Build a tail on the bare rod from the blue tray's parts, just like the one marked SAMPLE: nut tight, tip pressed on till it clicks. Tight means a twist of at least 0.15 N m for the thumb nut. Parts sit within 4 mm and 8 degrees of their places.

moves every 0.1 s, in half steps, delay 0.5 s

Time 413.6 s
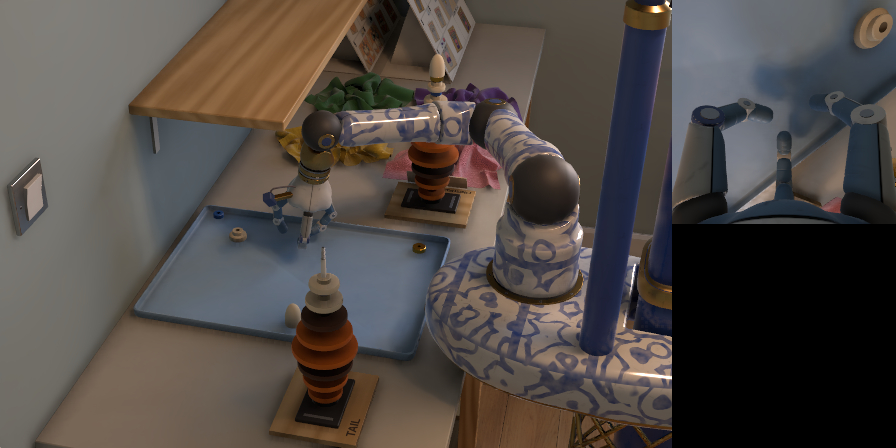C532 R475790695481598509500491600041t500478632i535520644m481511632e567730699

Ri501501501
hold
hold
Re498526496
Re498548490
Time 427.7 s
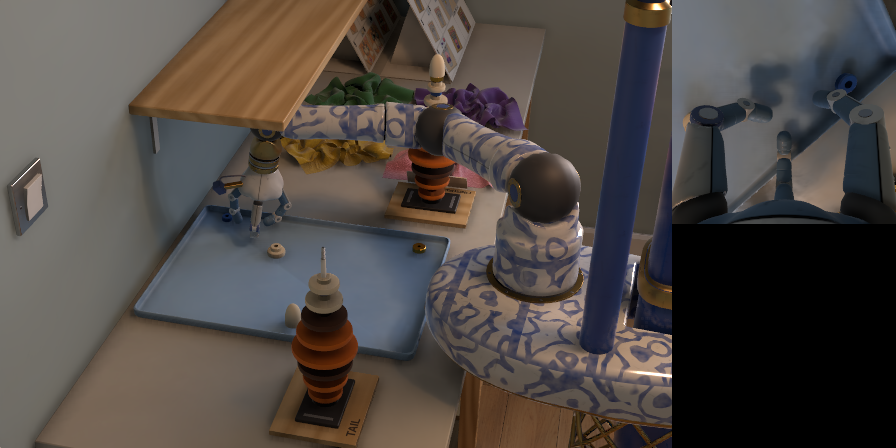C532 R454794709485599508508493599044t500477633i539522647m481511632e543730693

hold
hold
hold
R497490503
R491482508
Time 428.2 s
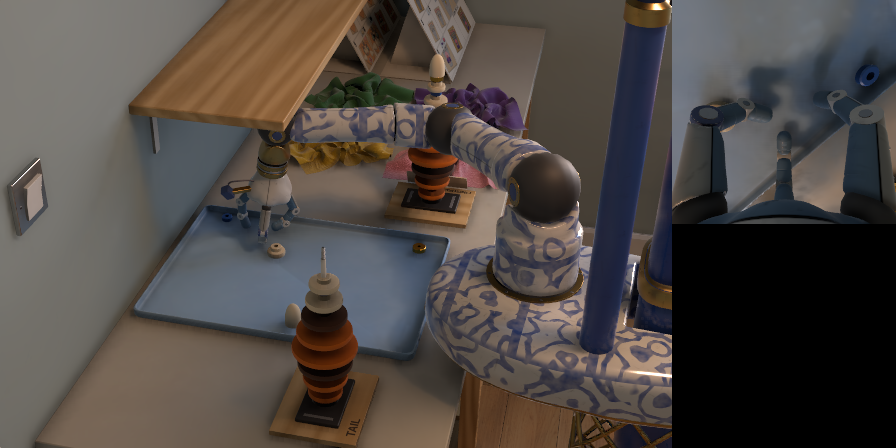C532 R458794706485599508508494599044t500477633i539523647m481511632e548730695

R477484517501500498500
R465490525504500495500
R458496530504502495500
R457498534504504495500
R458498535505504497500
R458496532507502495500e439494460
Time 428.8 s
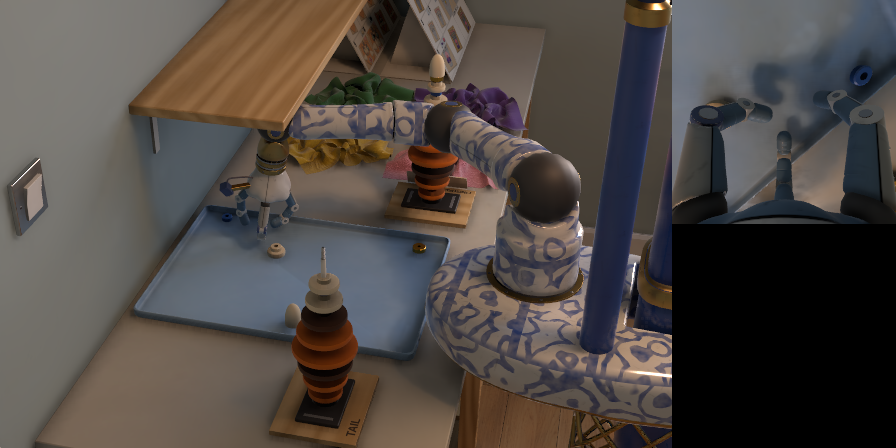C532 R457792707485599507508494599044t500477633i539523647m481511632e547729694

R466496526505502497500e448496462
R477498517504502498500
R489498509
hold
R499500502
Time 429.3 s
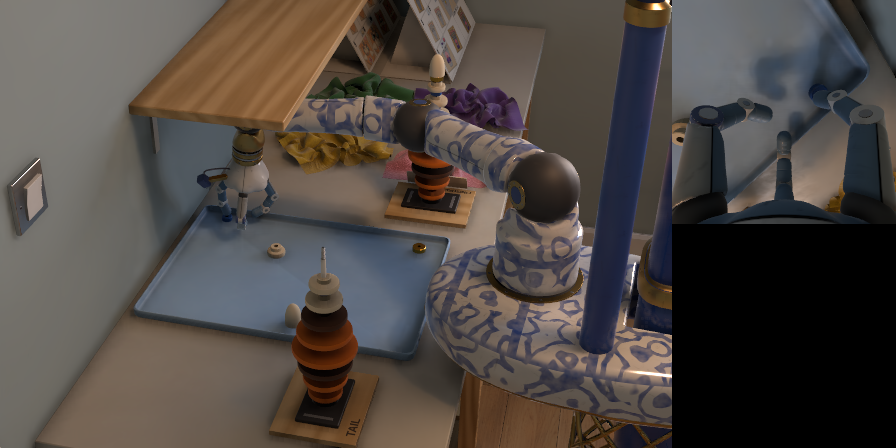C532 R446791715490599510510491599044t500477633i539523647m481511632e533725688

hold
hold
hold
R500502500
R500506500
R498510499
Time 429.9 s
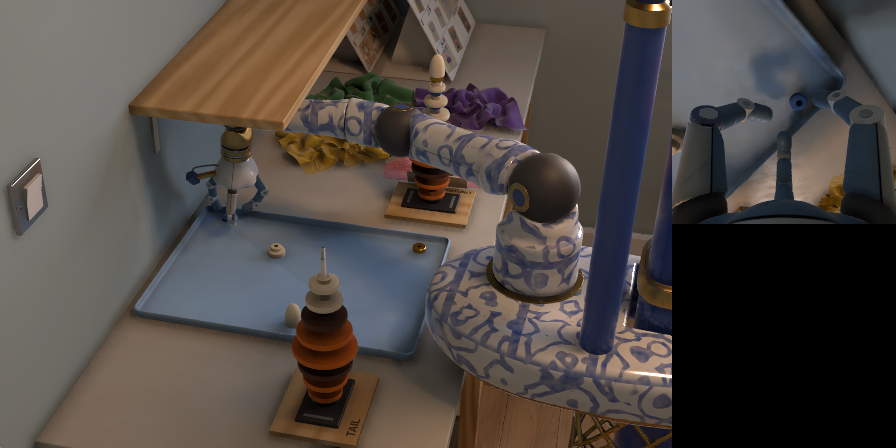C532 R442791718491599513511488599044t500477633i539523647m481511632e524724682

R498510499
R501510498
R501510498
hold
hold
hold
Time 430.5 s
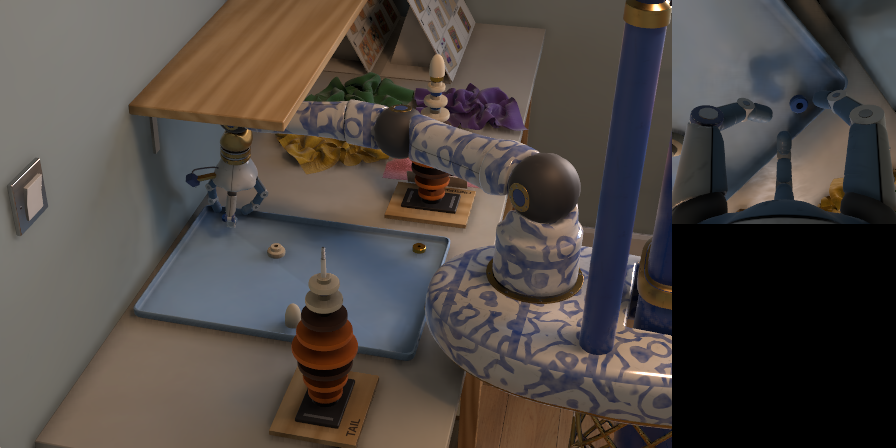C532 R442792718491599513511488599044t500477633i539523647m481511632e524725681

R503500500
R505500497500502500500
R508498494502504501500
R511498491502506501500
R512498489499506502500
R515500489499506502500
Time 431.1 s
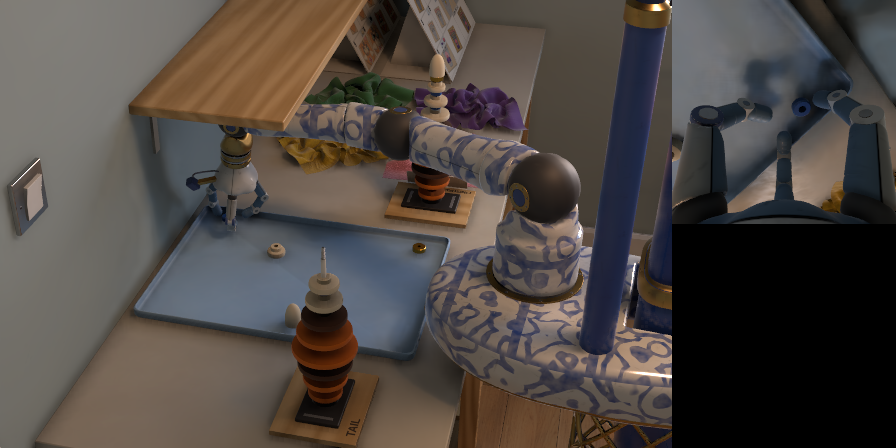C532 R442794718491599513511488599044t500477633i539523647m481511632e524726681

R513500488499504502500
R512500489500504500500
R508500491500504500500
R507500495
hold
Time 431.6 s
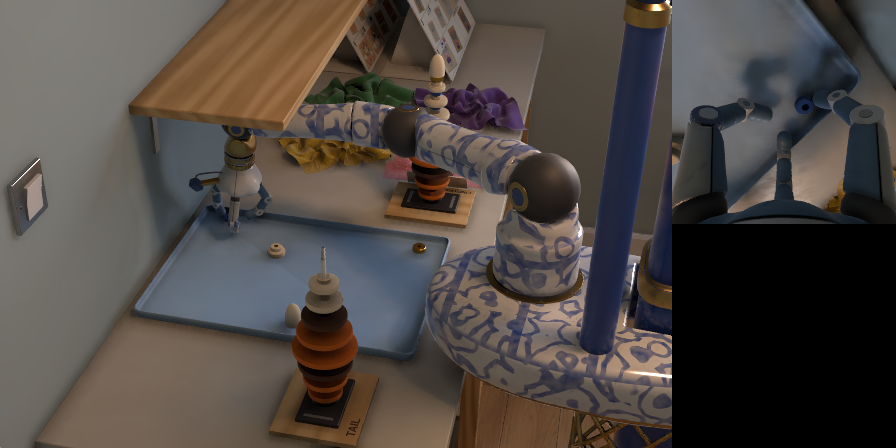C532 R444794716491599513515488598044t500477633i539523647m481511632e529726685

R501500498
hold
hold
hold
R497500500499506502500
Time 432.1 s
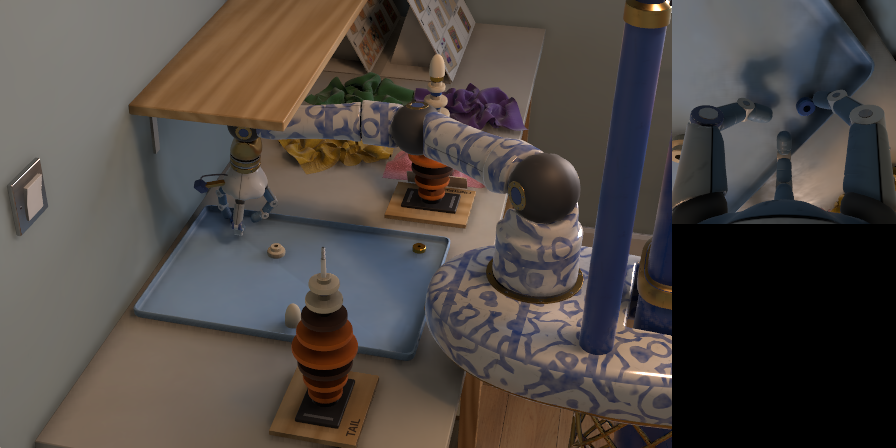C532 R447794714490599514518488598044t500477633i539523647m481511632e532726687

R496500502497514503500e493508496
R495500503496522502500e491508492
R496500505497526503500e492504493
R499500502497522503500e498502499
R504500495499516502500e506502502
R508500491
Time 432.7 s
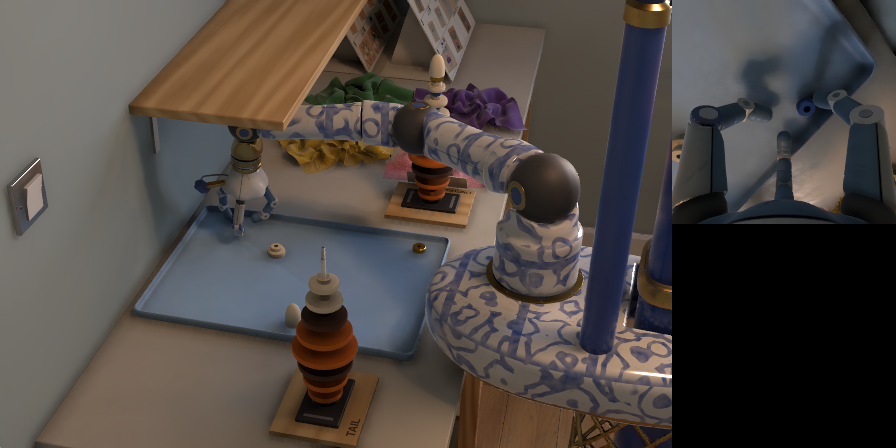C532 R447794714490599514520488597044t500477633i539523647m481511632e532726687

R509498489
R511500488500500500500
R509500489
R507500492
R505500494
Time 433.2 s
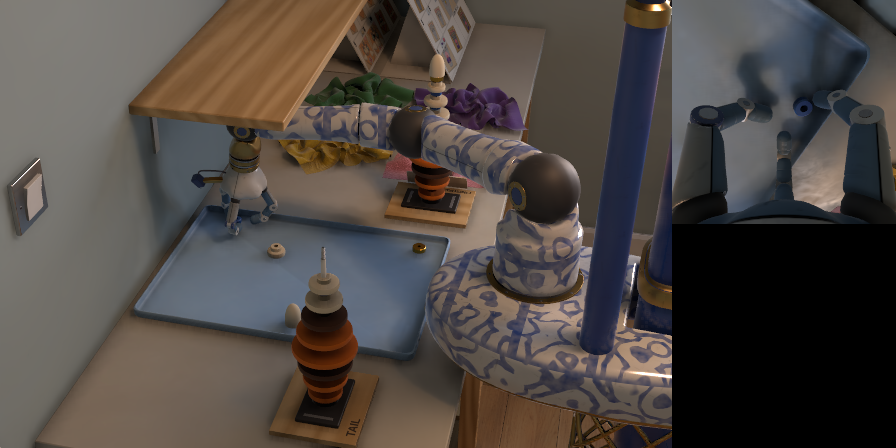C532 R447794714491599513538492592044t500477633i539523647m481511632e531728686

hold
hold
hold
R503500497
R504500495
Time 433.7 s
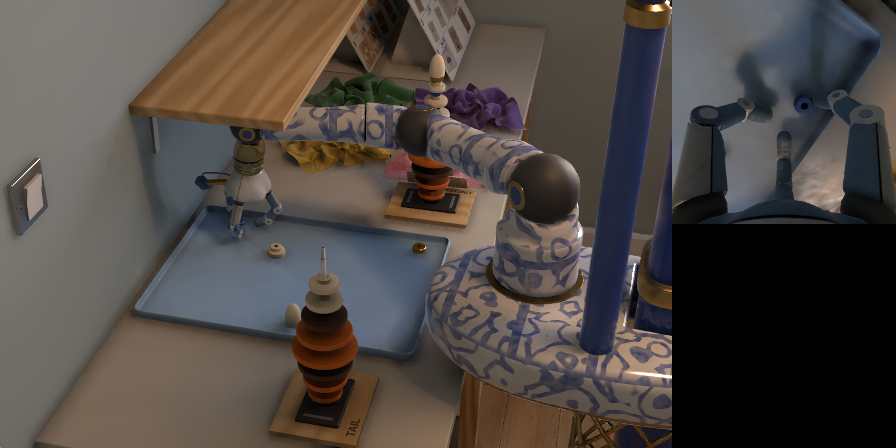C532 R449794711491599513539491592044t500477633i539523647m481511632e534728688

R507500492
R509500489
R511500488
R509500487
R508500485
R508500488
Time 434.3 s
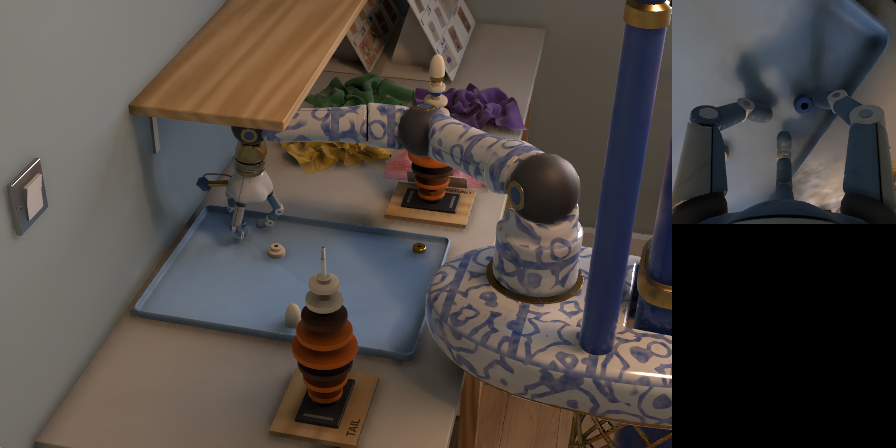C532 R450794710491599513539491592044t500477633i539523647m481511632e535728689

R508500491
R507500492
R504500495502500501500
hold
hold
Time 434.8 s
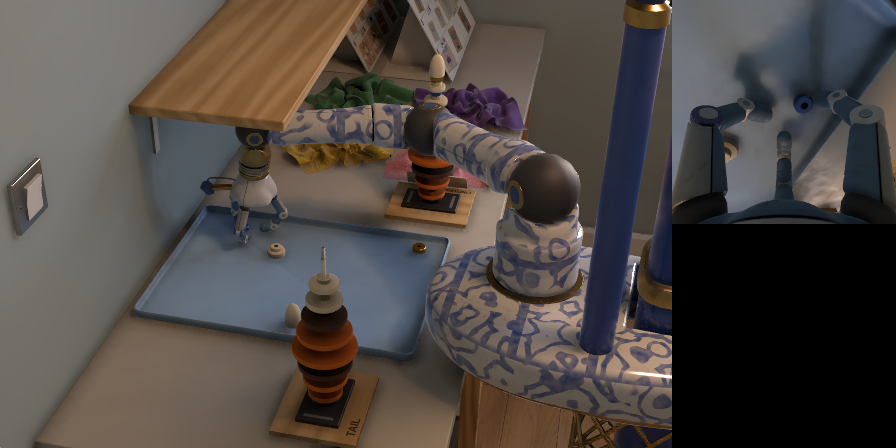C532 R452794707491599513539491592044t500477633i539523647m481511632e538728691

hold
R500496503
R499494504
R498490506
R496488505e497500497
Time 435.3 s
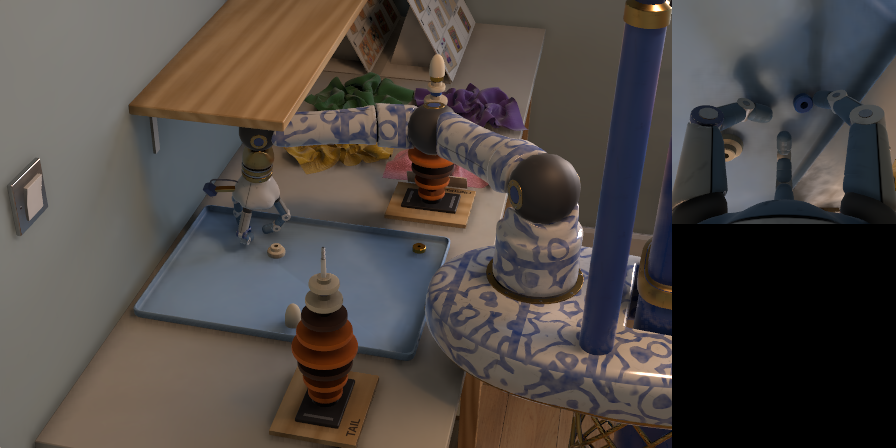C532 R453795706490599514539491592044t500477633i539523647m481511632e540728691

R497488503
R499492502
hold
hold
hold
R499500502498498499500i495497494
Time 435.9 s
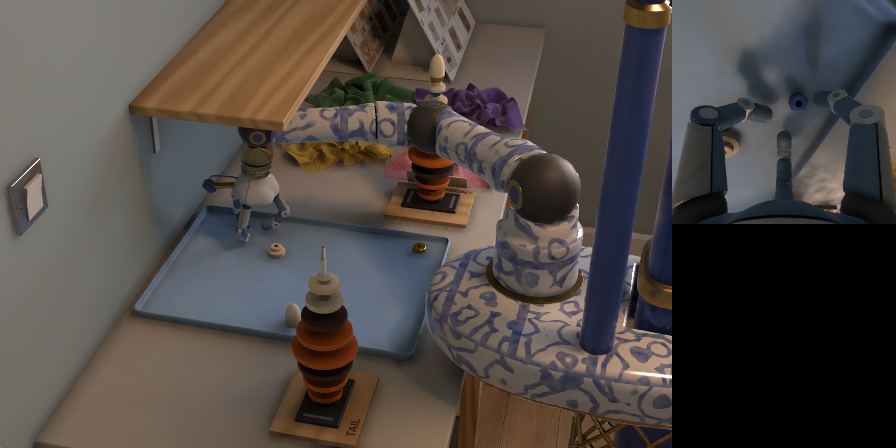C532 R453793707490599514539491592044t500477633i539523647m481511632e539728691

R497500503497498497500i490494488
R495500503494496498500i489494487
R493500505494494498500i491494491
R493498508495494496500i491495496
R493498505494494495500t500501499i501500501m501499499
R493498505493494496500t500504497i498499499m505497497
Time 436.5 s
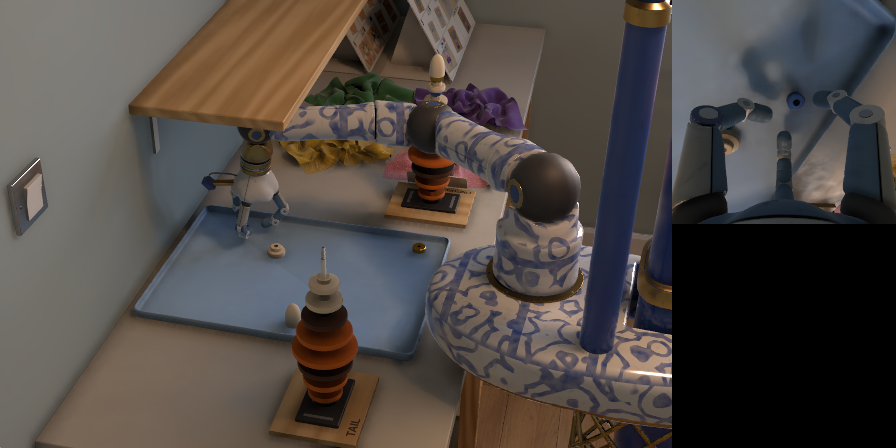C532 R453792707491599513538491592043t500477633i538522646m481511632e539727691

R492500506494494498500t500500499i496498500m500500501
R492500506495492496500t500500499i494497497m502499499
R491500508494492495500t500498502i498499500m497501502
R491500508494494495500i498499500m498501501
R493500508495494496500
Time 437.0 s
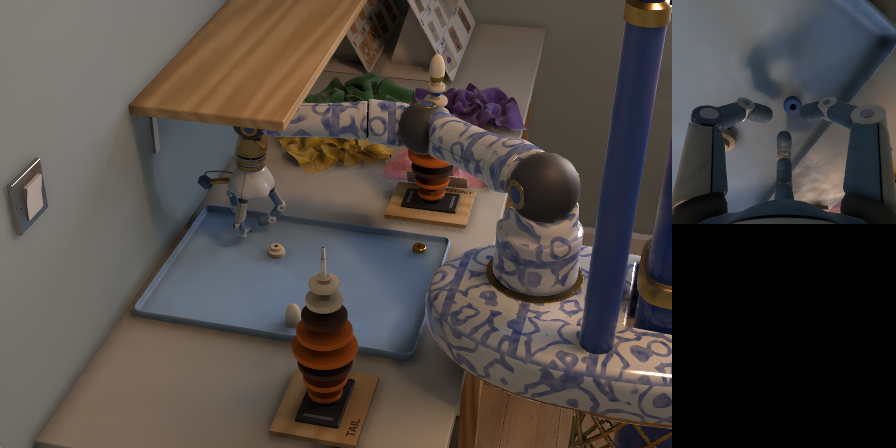C532 R451792708494599508534495594032t500477633i524514633m481511632e535727689

R496500505497496497500
R497500503497496497500
hold
hold
hold
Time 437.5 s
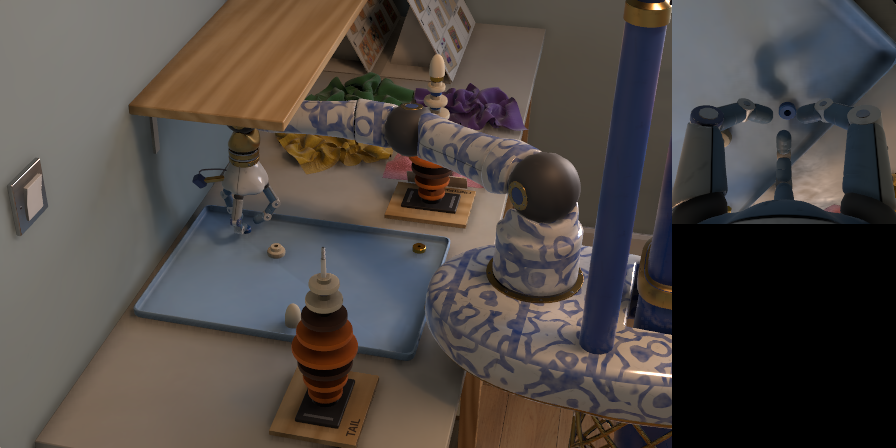C532 R449792710497600501528499596029t500478632i521512632m482510632e528725684

R500500500
R500502500
R498506499
R500510500
R500510500
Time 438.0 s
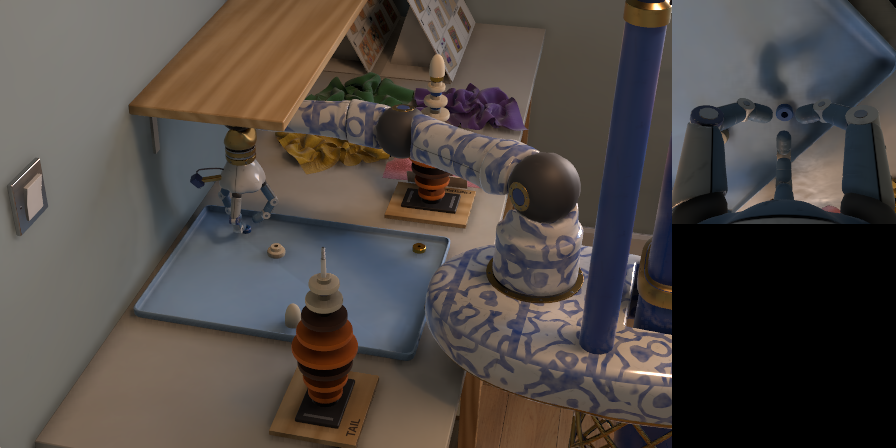C532 R448792710499600499525501597029t500477633i519511633m481511633e525725682

R502508501
R500508500
R501508498
R501506498
R503506500
R500508500
